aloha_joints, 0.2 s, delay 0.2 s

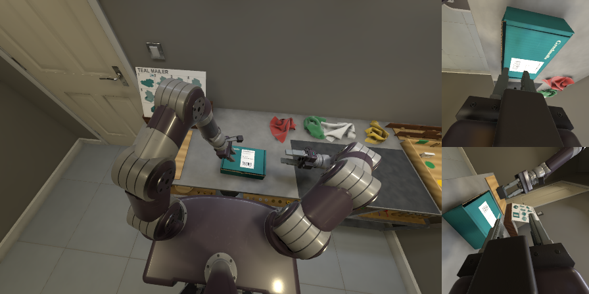R joints 43 62 38 54 -127 -106 -61, 394 -270 202, 6 100 0, 14 -1 99, 56. L joints -19 21 36 104 76 24 32, 385 -14 173, 5 -43 -90, 99 -6 9, 30. Torso joints 784. Base. Head 6 58. Camera 11 5 855, 53 6 -85, 10 -99 0
[-0.325, 0.375, 0.628, 1.820, 1.324, 0.418, 0.560, 0.31, 0.758, 1.074, 0.668, 0.947, -2.218, -1.858, -1.071, 0.60, 0.784, 0.000, 0.000, 0.000, 0.104, 1.011]

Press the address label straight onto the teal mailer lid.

[-0.112, 0.245, 0.588, 1.979, 1.139, 0.433, 0.523, 0.60, 0.758, 1.074, 0.668, 0.947, -2.218, -1.857, -1.071, 0.60, 0.784, 0.000, 0.000, 0.000, 0.103, 1.011]
